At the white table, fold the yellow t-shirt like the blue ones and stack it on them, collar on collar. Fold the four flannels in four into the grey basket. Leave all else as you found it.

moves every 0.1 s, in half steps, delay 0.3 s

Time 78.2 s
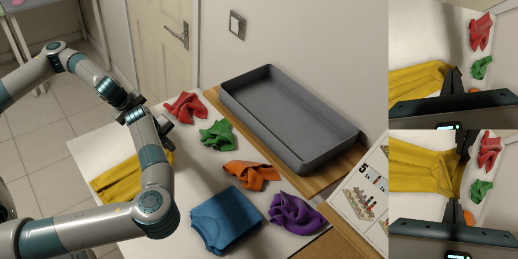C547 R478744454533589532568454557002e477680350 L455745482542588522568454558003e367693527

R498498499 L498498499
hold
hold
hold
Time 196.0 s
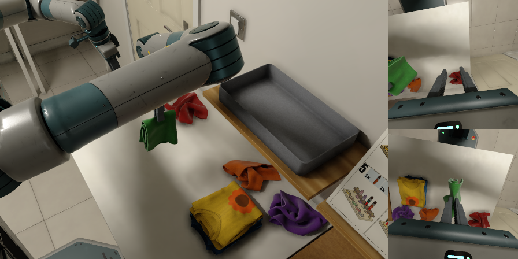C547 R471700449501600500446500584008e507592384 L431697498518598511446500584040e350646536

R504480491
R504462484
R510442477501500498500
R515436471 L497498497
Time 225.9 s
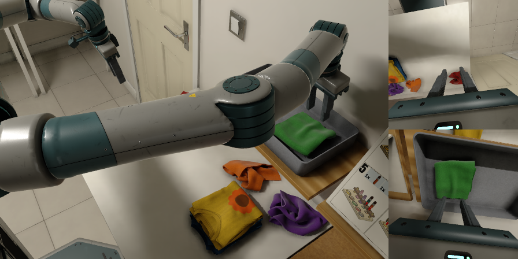C547 R587668424520597513450499587044e519596348 L432697498518598511446500584040e349646536

R474482480505544509500
R474482480506544509500
R473484478506546509500
R473486478506546509500
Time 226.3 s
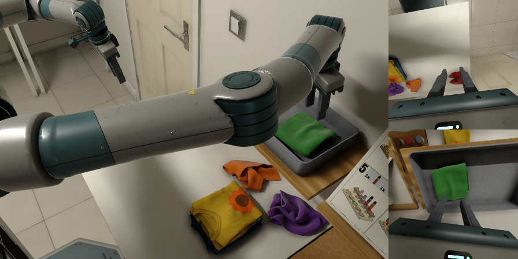C547 R584665422519598511471495596044e519592346 L432697498518598511446500584040e349646536

R473486478505546509500
R473488478505546509500
R472490481505546509500
R472492481505546509500
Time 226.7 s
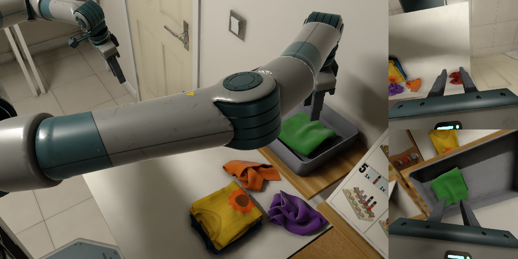C547 R579662418517598509501491600044e519589341 L432697498518598511446500584040e349646536

R474494480505544509500
R476494480505544509500
R476498481505542509500
R478500481503540510500e500496500
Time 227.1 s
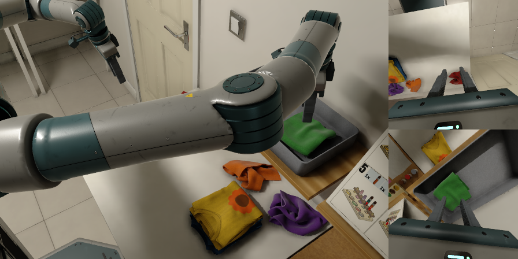C547 R576661416515599508524489596044e519588338 L432697498518598511446500584040e349646536

R478504481499538511500e498494509
R481508482497536511500e500500515
R481512484495534512500
R483514484495532512500
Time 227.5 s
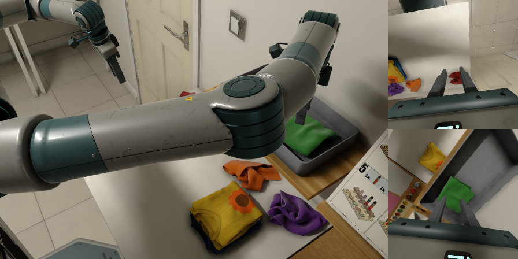C547 R572661412510599506550489586044e519587336 L432697498518598511446500584040e349646536

R483516484496530509500
R486518485496528509500
R486516487498524507500
R489514489498520507500
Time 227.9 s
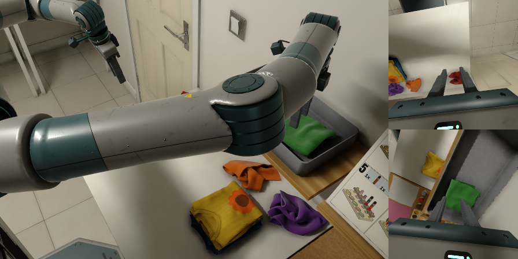C547 R569663410505600502564495577044e519587337 L432697498518598511446500584040e349646536

R492508492497514505500
hold
hold
hold
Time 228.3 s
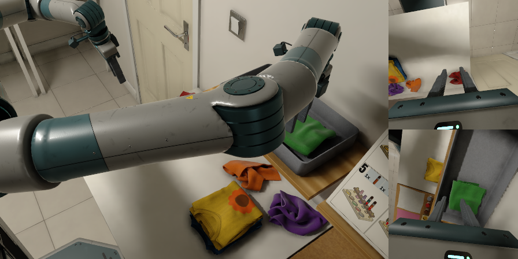C547 R568667408501600500575499566044e519589338 L432697498518598511446500584040e349646536

R498506499
R498514501
R498524501
R499530502500502500500
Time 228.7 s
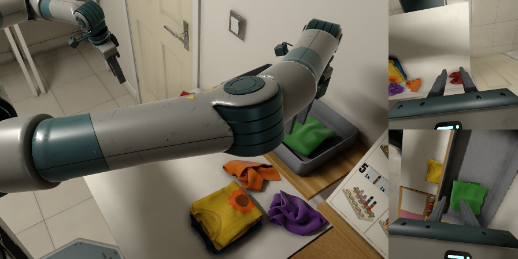C547 R567667408500600500576500565044e519589338 L432697498518598511446500584040e349646536

R499536502
R500540500
R499538498502502499500
R499536498
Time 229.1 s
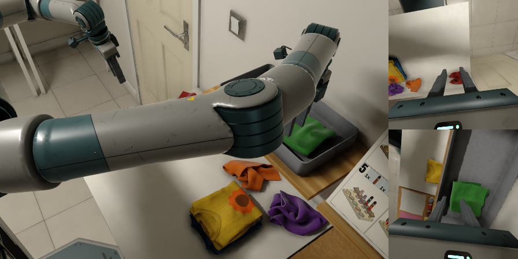C547 R568671409500600500576500565044e519591339 L432697498518598511446500584040e349646536

R497532497
R498526499
R498516499
hold
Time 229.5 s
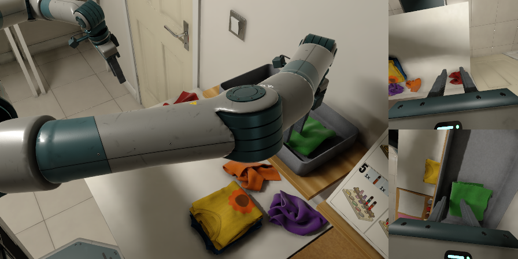C547 R568678409500600500577500564044e520595339 L432697498518598511446500584040e349646536

hold
hold
hold
R497500497
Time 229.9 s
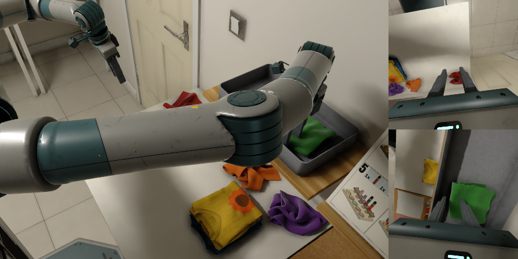C547 R568681409500600500577500564044e520596339 L432697498518598511446500584040e349646536

R497502497
hold
R498502499
R498502499
R498502499500500500492
R502500501
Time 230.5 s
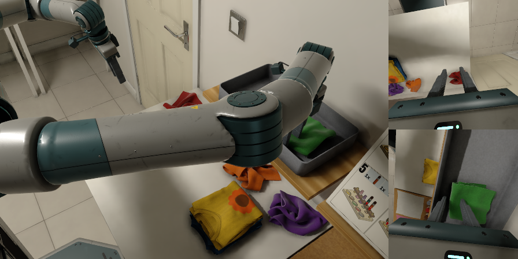C547 R568681409500600500577500564044e520596339 L432697498518598511446500584040e349646536

R505498505500500500490
R505498505
R505500505500500500490
R505502503500500500490
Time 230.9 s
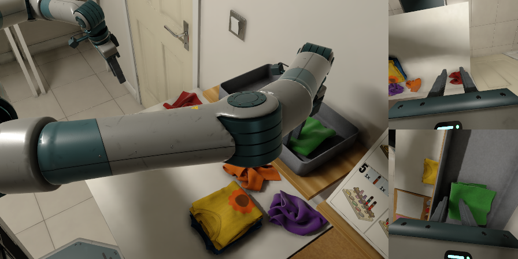C547 R568682409500600500577500564029e520597340 L432697498518598511446500584040e349646536

R505502503500500500494
R503502503
R503502503500500500494
R505502505
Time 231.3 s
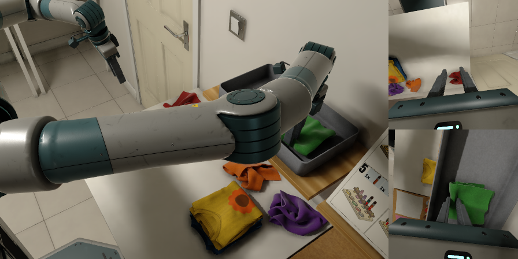C547 R570682411500600500577500564014e520598342 L432697498518598511446500584040e349646536

R505504505500500500495
R503504503500500500495
hold
R500502500
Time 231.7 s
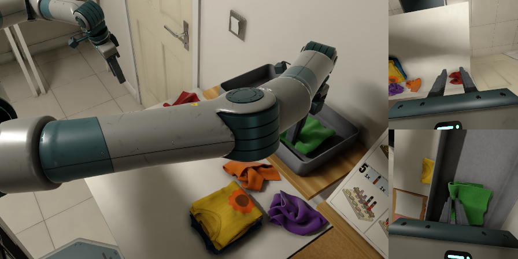C547 R570682411500600500577500564009e520598344 L431697498518598511446500584040e349646536

hold
R500504500
hold
hold
R502490499503500497500
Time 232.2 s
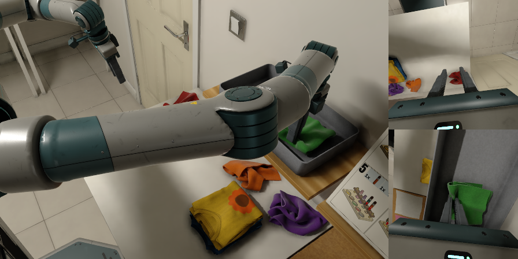C547 R571682412499600500577501564009e520599345 L431697498518598511446500584040e350646536

R505482503505500495500
R507470504506502492500
R507464504508502490500
R507456504510504489500
R509452504510502489500
R510452506510504489500
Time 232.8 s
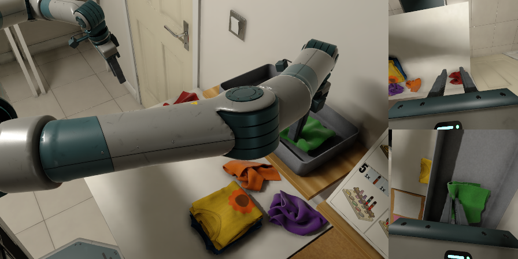C547 R572679413503600502577496563008e520596342 L432697498518598511446500584040e349646536

R514452507511504487500
R518452512516504481500
R522450513518504474500
R525448514521504471500
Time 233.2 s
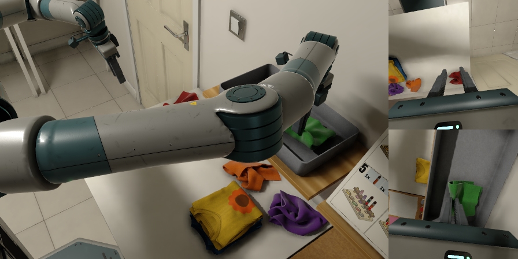C547 R574672414509599507578489562008e520592338 L431697498518598511446500584040e349646536

R526448514523506469500
R529452515525506469500
R529456517525504469500
R529462517525504469500e495488466
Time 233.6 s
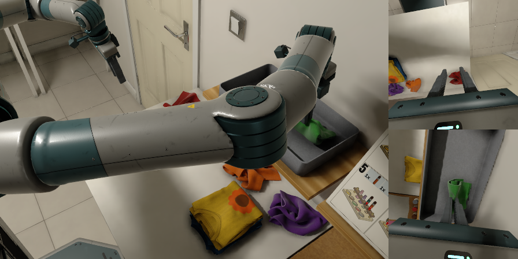C547 R578663416525595518576469557007e519588330 L432697498518598511446500584040e349646536

R529466517525504469500e496494470
R527470516522504467500
R525474516522502467500
R525474514521502470500
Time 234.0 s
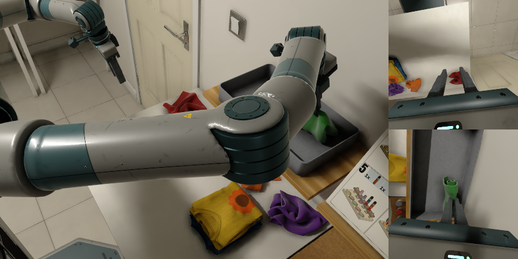C547 R584657419542586529570449549007e518586323 L432697498518598511446500584040e349646536

R522478513521502471500
R520480513519502472500
R518484512518502474500
R516486512516502475500
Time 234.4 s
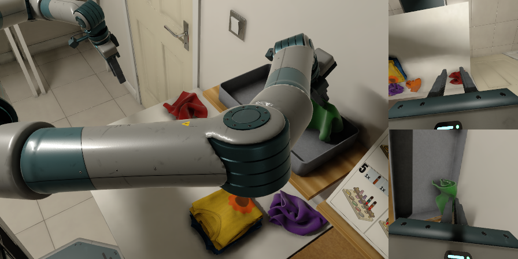C547 R588653422555575537562433542006e518587318 L432697498518598511446500584040e349646536

R515486510517502477500
R513488509515500479500
R512490505512500482500
R507492502
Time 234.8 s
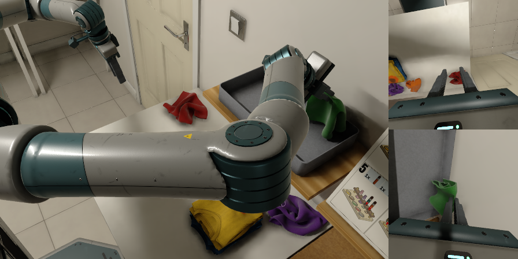C547 R591651424567560544550420533006e518592316 L432697498518598511446500584040e350646536

R502494501504500493500
hold
hold
hold
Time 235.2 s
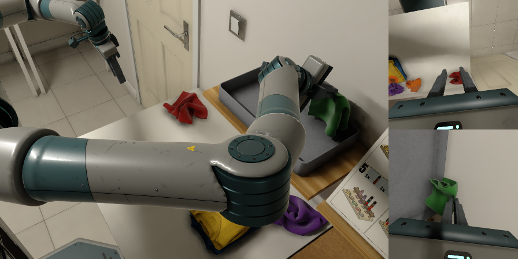C547 R593650425571553546544415529006e518596314 L432697498518598511446500584040e350646536

hold
hold
hold
hold
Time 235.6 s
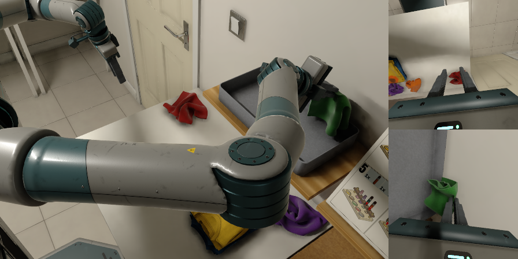C547 R593650425571552547544415529006e518596314 L432697498518598511446500584040e350646536

R502502501502502499500
R507508504
R510516506501502498500
R510518508
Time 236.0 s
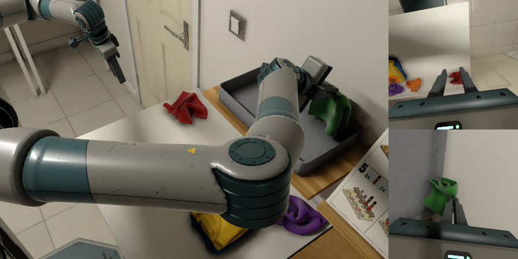C547 R593650425571552547544415529006e518596314 L432697498518598511446500584040e350646536

R507522504503500495500
R502526501503500497490e503516512
R495528497e503520505
R490528492e502518501
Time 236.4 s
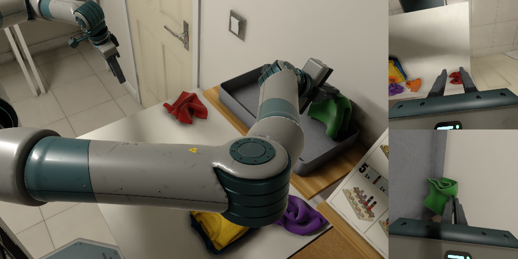C547 R595653426572552546543414528006e519599316 L432697498518598511446500584040e350646536

R480524487500500500500
R472520481499500502500
R463512477
R458510474497500505500
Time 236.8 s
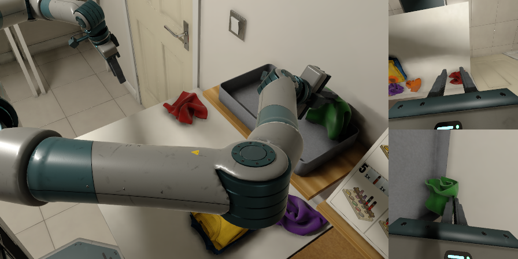C547 R595658426573550547543414527005e519601316 L432697498517598511446500584040e349645536

R457512470495500505500
R457516472494500508500
R460522474492500510500
R460526475493500512500e498490492
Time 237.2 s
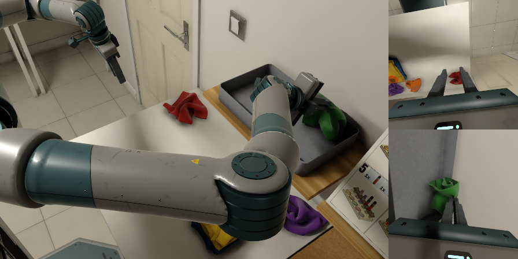C547 R589660423572552546544415528005e519602311 L432697498518598511446500584040e349645536

R463528477493500512500
R465530476493500512500
R467532478491500513500
R470534479491500513500
